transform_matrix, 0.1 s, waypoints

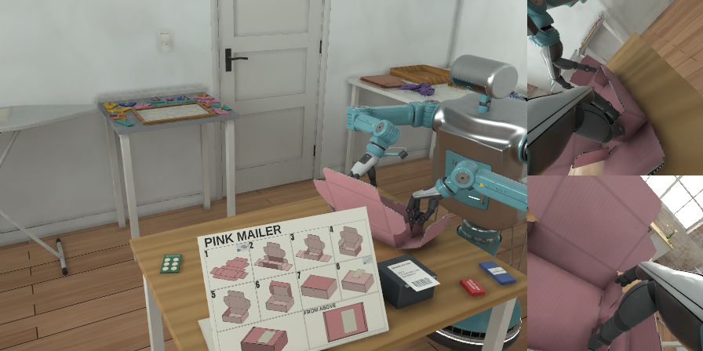R 611 -78 96, -2 1 -100, 100 -5 -2, 96, tips 15 -12 123, 21 104 125, 3 109 125. L 528 114 57, 16 3 -99, -25 97 -1, 0, tips 15 -41 124, 22 -53 125, 4 -54 125. Base. Camera 1642 997 801, -47 -78 -41, -86 51 1
right matrix: 0.052 0.998 -0.021 0.611 0.999 -0.051 0.009 -0.078 0.007 -0.021 -1.000 0.096; gripper: 0.096; thumb: 0.015 -0.012 0.123; index: 0.021 0.104 0.125; middle: 0.003 0.109 0.125
left matrix: -0.956 -0.245 0.160 0.528 -0.243 0.969 0.034 0.114 -0.164 -0.006 -0.986 0.057; gripper: 0.000; thumb: 0.015 -0.041 0.124; index: 0.022 -0.053 0.125; middle: 0.004 -0.054 0.125
base: 0.000 0.000 0.000

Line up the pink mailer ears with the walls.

right matrix: 0.052 0.998 -0.037 0.595 0.999 -0.052 0.002 -0.079 0.000 -0.037 -0.999 0.085; thumb: 0.015 -0.013 0.123; index: 0.021 0.106 0.125; middle: 0.004 0.105 0.126
left matrix: -0.957 -0.244 0.157 0.527 -0.241 0.970 0.036 0.113 -0.161 -0.003 -0.987 0.055; gripper: 0.001; thumb: 0.018 -0.067 0.112; index: 0.019 -0.037 0.118; middle: 0.005 -0.046 0.121
